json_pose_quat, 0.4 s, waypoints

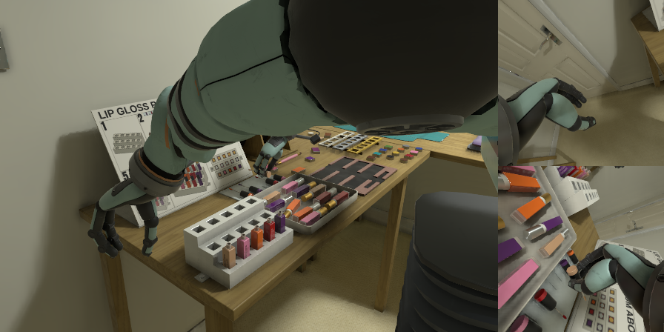R 571 -252 63, 31 -9 -95, 33 94 2, 13, tips 13 25 104, 17 51 105, 4 50 105. L 538 332 183, 0 0 -100, -97 -26 0, 30, tips 13 -18 105, 18 -60 105, 3 -61 105. Base. Camera 224 652 466, 37 -85 -37, -92 -40 0
{"right": {"position": [0.571, -0.252, 0.063], "rotation": [0.163, 0.167, 0.972, -0.017], "gripper": 0.013, "thumb": [0.013, 0.025, 0.104], "index": [0.017, 0.051, 0.105], "middle": [0.004, 0.050, 0.105]}, "left": {"position": [0.538, 0.332, 0.183], "rotation": [0.002, -0.794, 0.608, 0.001], "gripper": 0.030, "thumb": [0.013, -0.018, 0.105], "index": [0.018, -0.060, 0.105], "middle": [0.003, -0.061, 0.105]}, "base": [0.000, 0.000, 0.000]}

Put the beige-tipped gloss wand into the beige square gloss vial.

{"right": {"position": [0.559, -0.230, 0.112], "rotation": [0.059, 0.229, 0.971, 0.044], "gripper": 0.000, "thumb": [0.013, 0.036, 0.102], "index": [0.017, 0.046, 0.104], "middle": [0.003, 0.047, 0.104]}, "left": {"position": [0.538, 0.331, 0.183], "rotation": [0.001, -0.794, 0.608, 0.001], "middle": [0.003, -0.061, 0.106]}}
